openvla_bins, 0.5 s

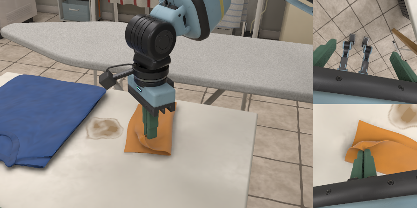R -12 57 774, -1 86 51, -49 -45 74, 1. L 283 111 346, -2 86 51, -47 -46 75, 110. Camera 482, 2 -86 -51

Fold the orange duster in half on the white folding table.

129 121 124 128 128 128 113 128 128 128 128 128 128 255
